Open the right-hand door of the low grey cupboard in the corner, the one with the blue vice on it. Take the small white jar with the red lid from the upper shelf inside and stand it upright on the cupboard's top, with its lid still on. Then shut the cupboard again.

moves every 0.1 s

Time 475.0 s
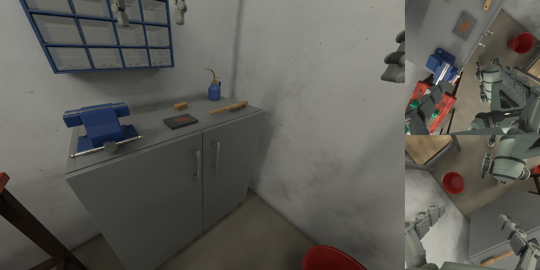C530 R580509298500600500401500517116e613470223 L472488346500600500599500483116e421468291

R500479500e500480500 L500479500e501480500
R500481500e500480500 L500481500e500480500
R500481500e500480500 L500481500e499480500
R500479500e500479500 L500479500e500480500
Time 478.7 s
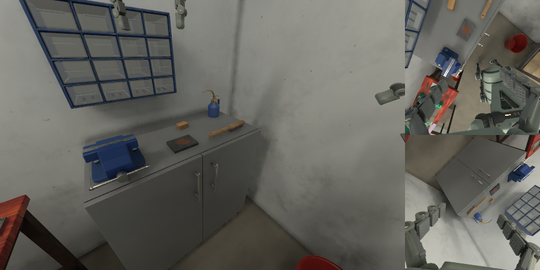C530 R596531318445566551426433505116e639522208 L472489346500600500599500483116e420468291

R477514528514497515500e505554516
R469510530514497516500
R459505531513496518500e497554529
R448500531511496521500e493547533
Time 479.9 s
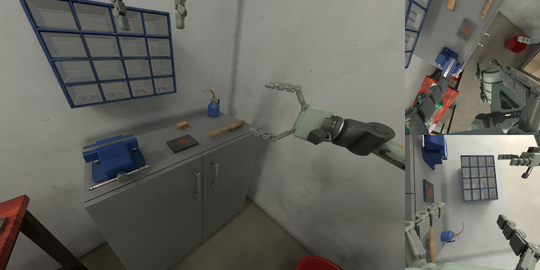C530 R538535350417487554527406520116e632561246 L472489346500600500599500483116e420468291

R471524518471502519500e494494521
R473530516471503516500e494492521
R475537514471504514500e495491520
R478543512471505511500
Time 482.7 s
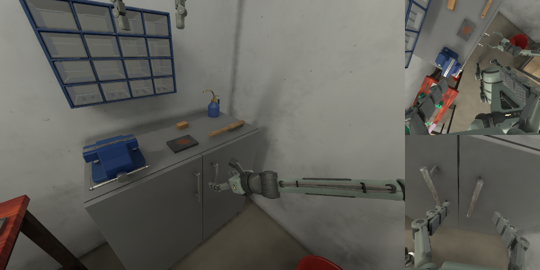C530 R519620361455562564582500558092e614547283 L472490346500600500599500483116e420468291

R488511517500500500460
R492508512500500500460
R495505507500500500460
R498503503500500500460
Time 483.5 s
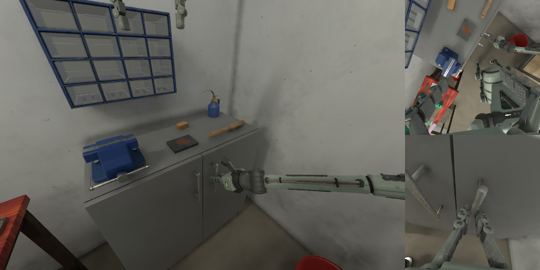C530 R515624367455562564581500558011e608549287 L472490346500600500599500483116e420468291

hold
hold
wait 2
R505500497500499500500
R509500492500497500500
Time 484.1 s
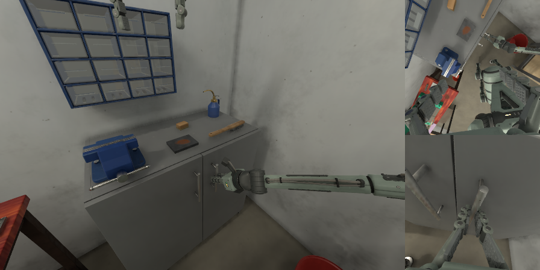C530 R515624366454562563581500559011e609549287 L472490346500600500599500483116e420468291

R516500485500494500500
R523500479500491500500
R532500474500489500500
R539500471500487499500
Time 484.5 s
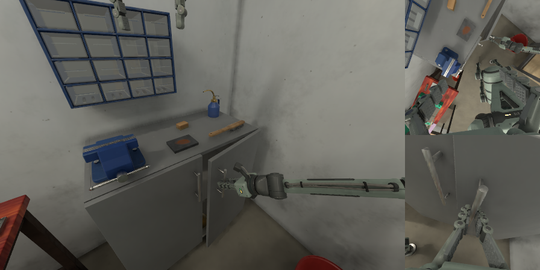C530 R525624357445562556572501569011e617542280 L472490346500600500599500483116e420468291

R547500470500486499500
R552500471500485499500
R555500474501486499500
R556499478501487499500e515482475
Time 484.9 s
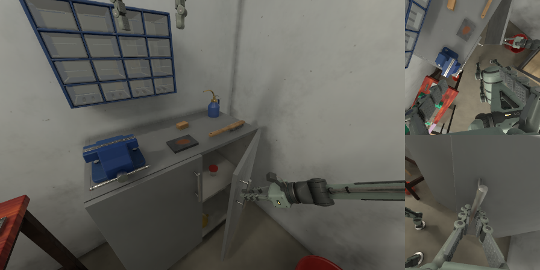C530 R547624343433561542553501585011e626528269 L472490346500600500599500483116e420468291

R557499483501487499500e516495473
R558499487501487499500e516508473
R559498492501488499500e514516475
R560498496501488499500e511521480
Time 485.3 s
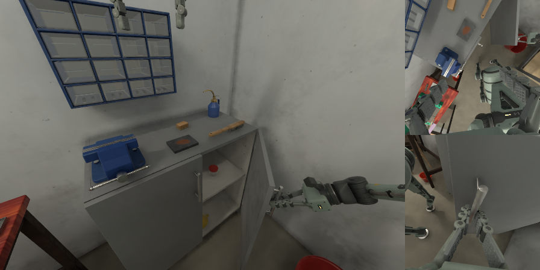C530 R573624336426562527534501594011e632529258 L472489346500600500599500483116e420468291

R560498501501489499500e506525488 Le500500499
R558499504501491500500e500526498
R552499507501493500500e495522509
R544499508501494499500e491515517
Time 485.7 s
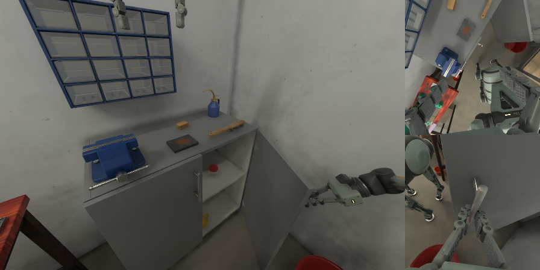C530 R598624337422561514519501598011e632540258 L472489346500600500599500483116e420467291

R533500508501495499500e488511519
R524500506501497499500
R516500505501498499500
R510499503
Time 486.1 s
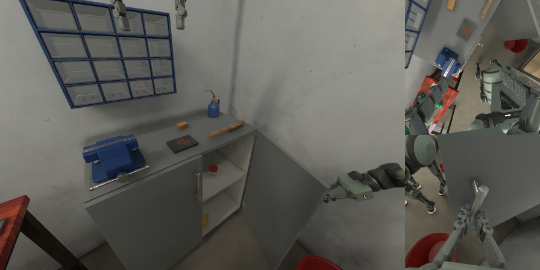C530 R609625340422562510512500599011e627545266 L472490346500600500599500483116e420468291

R505499501500500500500
hold
hold
R500499500500500500535 L500500503
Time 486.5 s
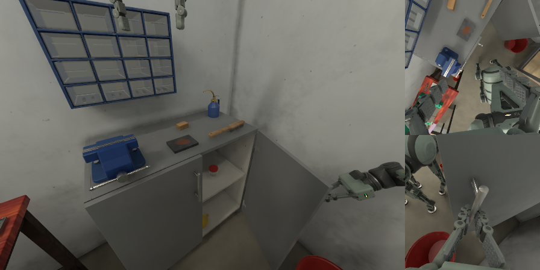C530 R610624341422562509512500599011e626546267 L472490346500600500599500483116e420468291

R502498500 L501500506
R509491499 L502500510
R516480498500501500500 L502500512
R520468497500502499500 L502500512e512500503
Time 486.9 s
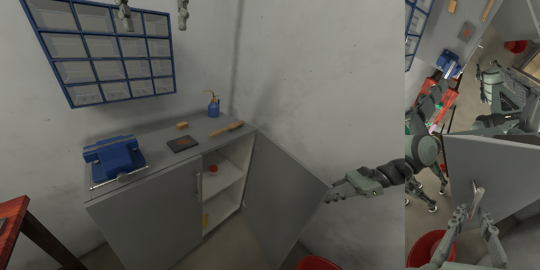C530 R615618340422562510513500599035e627544266 L473490351500600500599500483116e423468294

R519457497501503500500 L502501512e513499502
R513448498502507501500 L502499510e510500503
R502444500502510503500 L502499508e508500503
R489444503503513506500 L500500506e505499501
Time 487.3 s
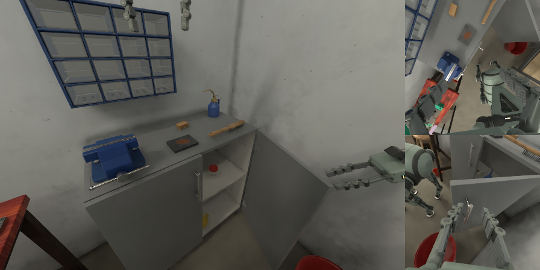C530 R619595340423560522525497597046e634532254 L474489355500600500599500483116e428468295

R478448506505515510500 L500501504
R466457510505517514500e511494460
R456467514505519516500e508500465
R449479516504519516500e505504473
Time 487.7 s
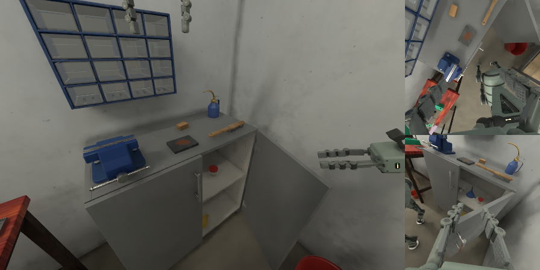C530 R602578345422542547551498586046e639529236 L474490356500600500599500483116e429468295

R446490516503518515500e502506483
R444498516502518513500
R443503516501517511540
R444508514500516509540 L500499500
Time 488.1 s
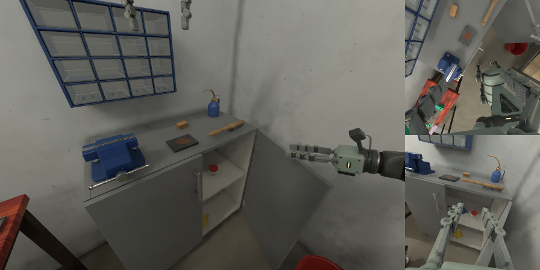C530 R577575352431526568571508570046e640531232 L474489356500600500599500483116e430467295

R446512512500516506540
R454513510499513503540
R463514507498510501533
R467513506498509500500
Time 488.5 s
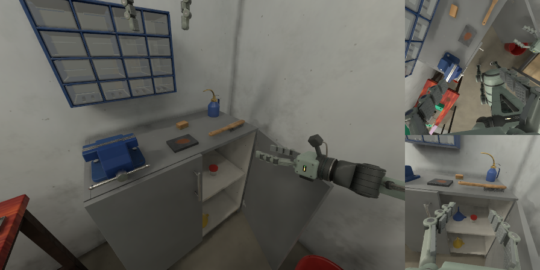C530 R558580356444525579583512555087e639542239 L474489356500600500599500483116e430467295

R462515508497511498500
R454517510497513496500
R453517508497514493500
R459515505497513491500
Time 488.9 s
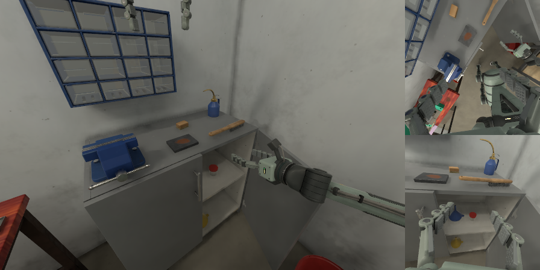C530 R539587360463533587593507537089e630559253 L474489356500600500599500483116e430467295

R469511503498509492500
R479508502498506494500 L500500500
R488505501499503496500
hold
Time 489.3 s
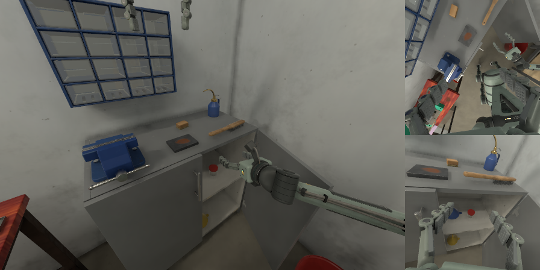C530 R531590361473537589596499529089e622565265 L474489356500600500599500483116e430467295

R499501500
hold
hold
R500502500 L500502500
R500505500e499507499 L500505500e499503500
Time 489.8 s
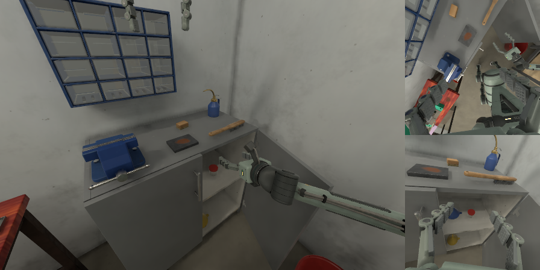C530 R530590361473537589596499529089e621565265 L474490356500600500599500483116e429467295

R500510500e499512499 L500510500e500509500
R500516500e500516500 L500515500e500515500
R500520500e500519500 L500520500e499519500
R500523500e500522499 L500523500e498521500
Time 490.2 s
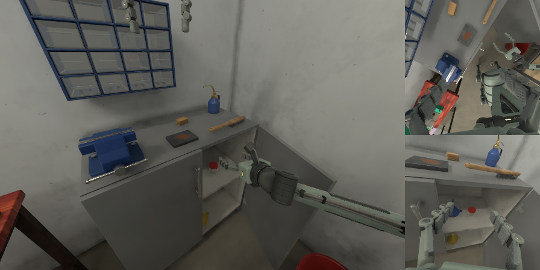C530 R530591361473537589596500529089e621565265 L474490356500600500599500483116e429466295

R500526500e499524499 L500525500e497522501
R500523500e500522500 L500523500e498521501
R500520500e500520500 L500520500e500520500
R500519500e500519500 L500519500e501520500
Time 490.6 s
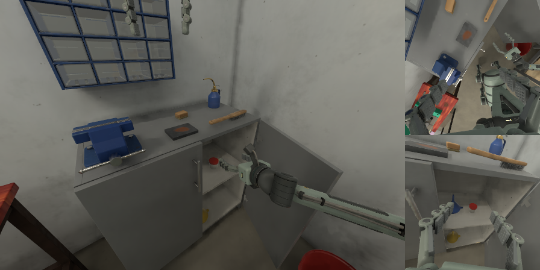C530 R530592361473537589596500529089e621566264 L474491356500600500599500483116e428467295

R501520500e500520500 L500520500e500520500
R501520500e500520500 L500521500e500520500
R500519500e500520501 L500520500e501520500
R500520500e500521501 L500520500e501520500
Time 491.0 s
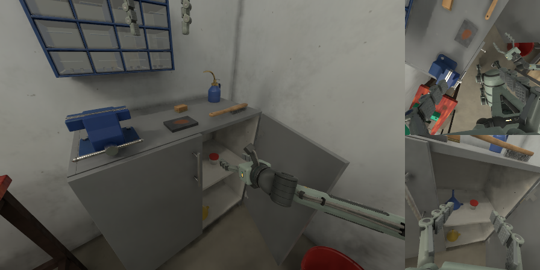C530 R531592361473537589596500529089e621566264 L474491356500600500599500483116e428467295

R500521500e500521500 L500520500e500521500
R500521500e500521500 L500521500e499521500
R500521500e500521500 L500521500e499521500
R500520500e500520500 L500520500e500520500
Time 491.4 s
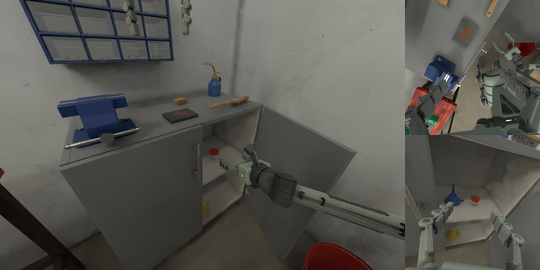C530 R531592361473537589596500529089e621566264 L474491356500600500599500483116e428467295

R500519500e500520501 L500519500e500520500
R500519500e500519501 L500519500e501520500
R500520500e500520501 L500521500e500520500
R500520500e500521500 L500520500e500520500
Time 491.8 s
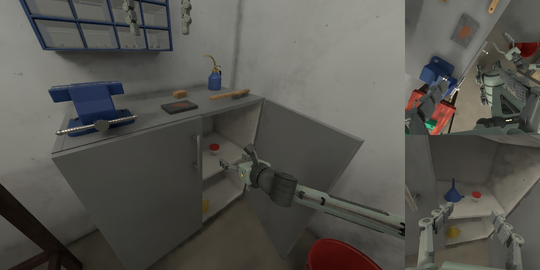C530 R531592361473537589596500529089e621566264 L474491356500600500599500483116e428467295

R500520500e500521500 L500519500e500520500
R500519500e500520501 L500519500e501520500
R500517500e500518501 L500517500e503519500
R500512500e501515502 L500512500e504516500
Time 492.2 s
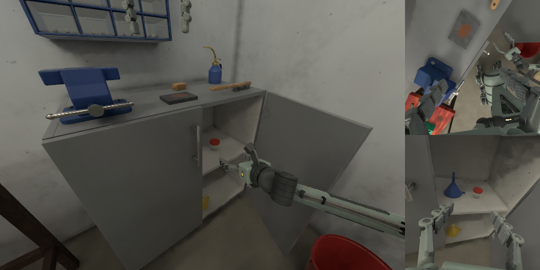C530 R531591361473537589596500529089e621566264 L474490356500600500599500483116e429467295

R500506500e500509501 L500507500e503510500
R500502500 L500502500
hold
hold
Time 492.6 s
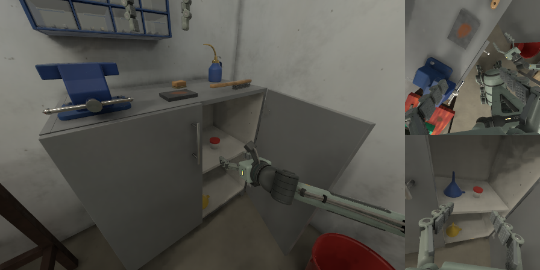C530 R531590361473537589596499529089e621566265 L474489356500600500599500483116e430467295

hold
L500501500
R499502503
R498506511499500500500
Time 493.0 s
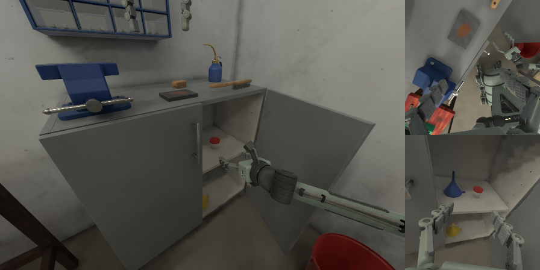C530 R530591362473537589596500529089e621566265 L474489356500600500599500483116e429468295

R497510522
R495514531499500500500
R494517538498500500500
R494518541498500499500
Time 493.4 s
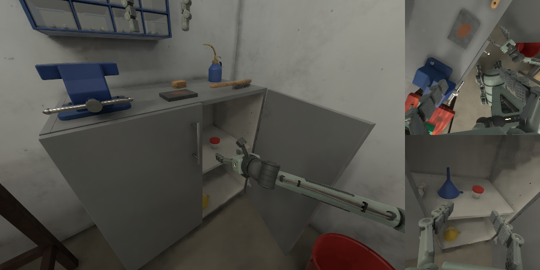C530 R528597377473540588596500529089e615568272 L474489356500600500599500483116e429467295

R494518541
R494519542498500500500
R495519542498500500500
R495518541 L500500500
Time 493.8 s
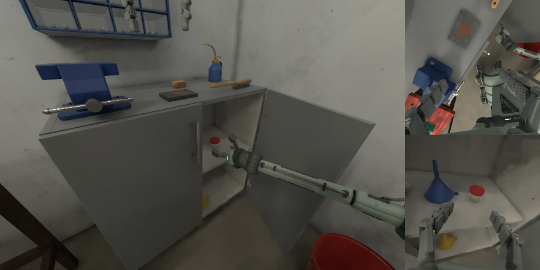C530 R526606396473542587596500529089e604569283 L474489356500600500599500483116e429467295

R494517538499500499500
R494514533498500499500
R496512526
R497508520
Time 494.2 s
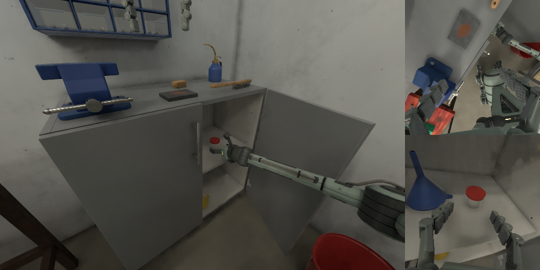C530 R523612409473544586596500529089e592567291 L474489356500600500599500483116e429467295

R498506513
R499503506
hold
R500500500499500500500
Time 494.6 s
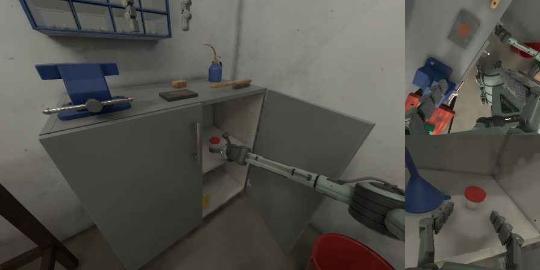C530 R523613412473544586596500529089e589567293 L474489356500600500599500483116e429468295

hold
R500499500
R499501502500500500497
R497504510
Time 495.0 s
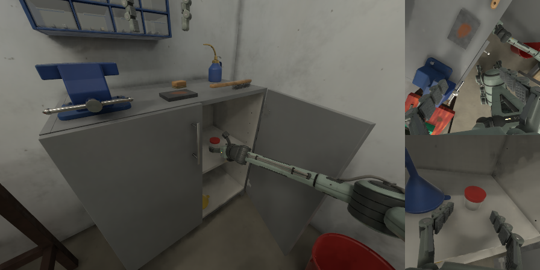C530 R523614413474545586596501529089e589567293 L474489356500600500599500483116e429468295

R494507517501500500493
R492510523
R492511525500500500497
R493509523
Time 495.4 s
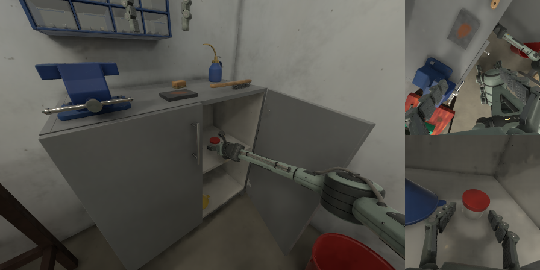C530 R519618423473544586595500530079e576566298 L474489356500600500599500483116e429467295

R495507517
R496505512
R498503508
hold
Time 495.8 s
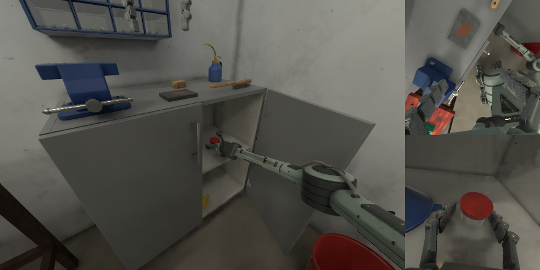C530 R518620428473544586595500530079e566564302 L474489356500600500599500483116e429468295

R500500501500501500503
R500500500500500500470
hold
hold
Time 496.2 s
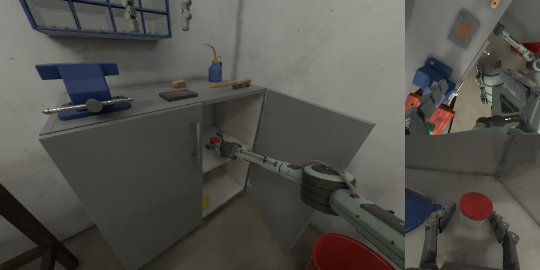C530 R518620428473544586596500530078e566564302 L474489356500600500599500483116e429468295

hold
hold
hold
hold
hold
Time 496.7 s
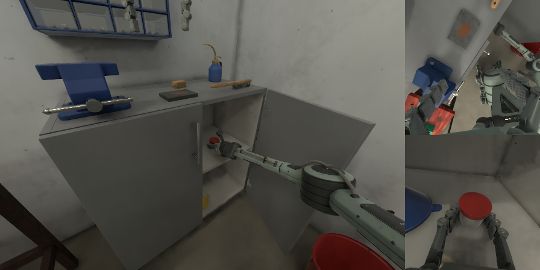C530 R518620428473544586596500530054e566564302 L474489356500600500599500483116e429468295

R500500500500500499493
R501496498
R501490495500500500500
R503486493
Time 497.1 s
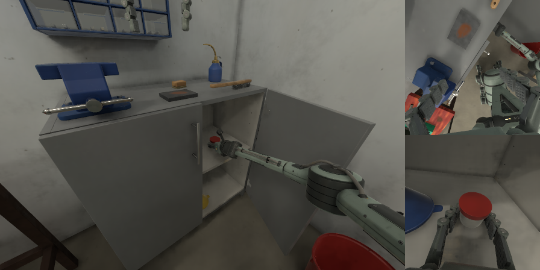C530 R518617426474544586596500529054e569563301 L474489356500600500599500483116e429468295

R502484492
R501489495
R500496498
hold
hold
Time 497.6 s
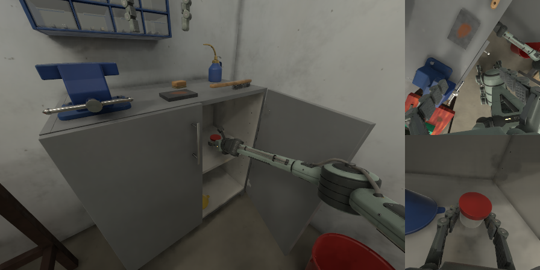C530 R519613425473544586596500530054e575562301 L474490356500600500599500483116e429468295

R503496491
R506491481
R508484471e537506484
R510480463e542504480
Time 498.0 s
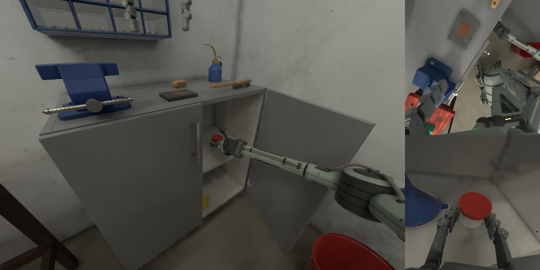C530 R521609417474544586596500529054e585563296 L474490356500600500599500483116e429468295

R513477458e544498478
R513476455e543495477
R513475455e540493476
R514474455e537489476
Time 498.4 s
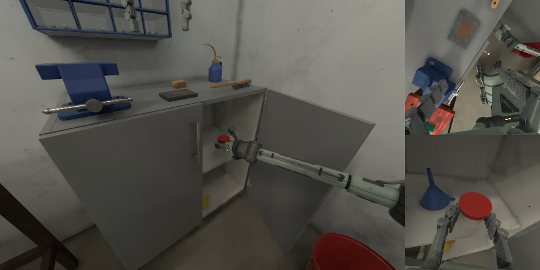C530 R527598397474544586596500529054e604562286 L474489356500600500599500483116e429468295

R514468458e533484477
R512463463500499500500e529479480
R508457472500498500500
R506452479500497500500
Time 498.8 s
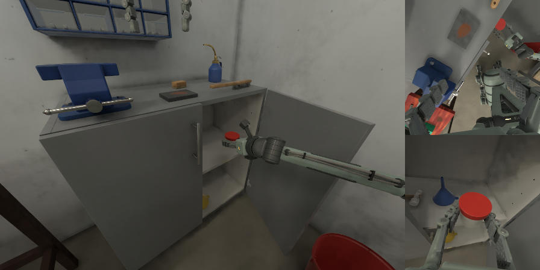C530 R532582381473543586595500531054e617553277 L474490356500600500599500483116e429468295

R505447485500497500500
R503445489499497500500
R500446492499496500500
R499445494500496500500
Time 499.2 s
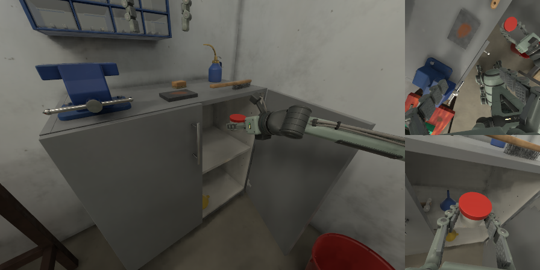C530 R534559375468544584594500535054e622539274 L474490356500600500599500483116e429468295

R497445497500496500500
R495444499500496500500
R493445502500496500500
R490447506501497500500
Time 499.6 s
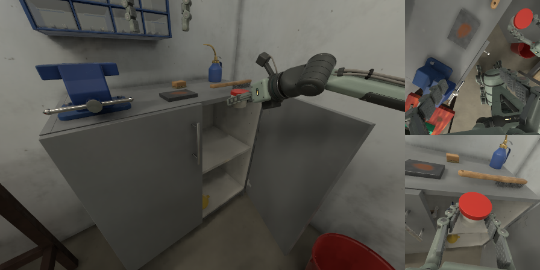C530 R532534374463544582591500541054e621526275 L474490356500600500599500483116e429468295

R482454515501497500500
R475461525501496501500
R470473534500497501500
R468485539501498500500
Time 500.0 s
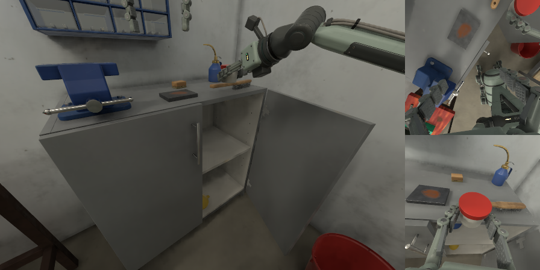C530 R521517385459544580589500546054e610517286 L474490356500600500599500483116e429468295

R467496543501498500500
R469504544
R471511543
R474517540502500500500
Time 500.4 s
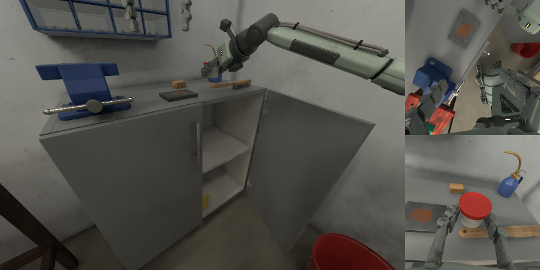C530 R507517404457544578588500548054e591516298 L474490356500600500599500483116e429468295

R479523533
R485526525501500500500
R492525516
R497523508e497509502
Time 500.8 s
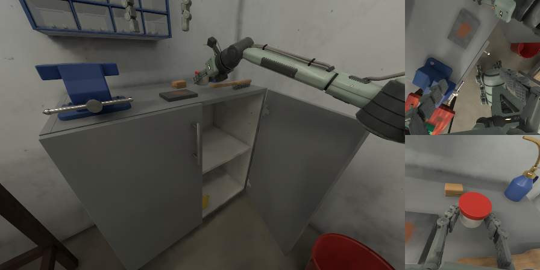C530 R500527415456544579587500549054e580521304 L474490356500600500599500483116e429468295

R500518503
R500511500500500500521
hold
hold
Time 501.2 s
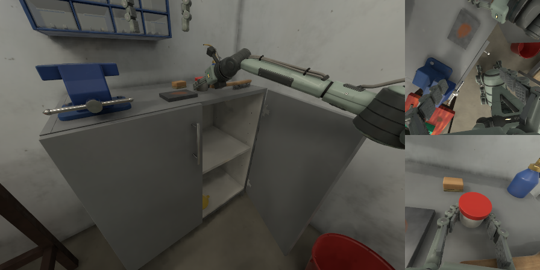C530 R500532416456543579587500548055e580523304 L474490356500600500599500483116e429468295

hold
hold
hold
hold
hold
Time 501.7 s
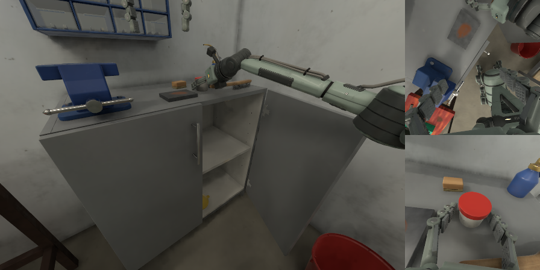C530 R500532416457544579587500548075e580523304 L474490356500600500599500483116e429468295

R505494492
R511486482
R519477473
R526473469502499500500
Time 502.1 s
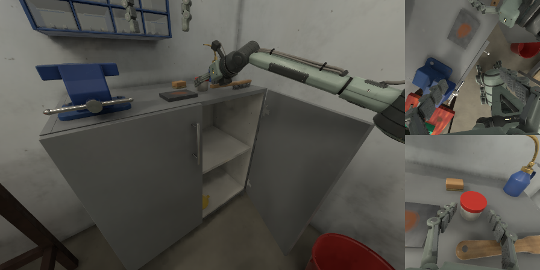C530 R504527409457543579588500548075e588521300 L474490356500600500599500483116e429468295

R534475473513497499500
R540480477524495497471
R546485478528493496500
R551486478528493495500e550519458
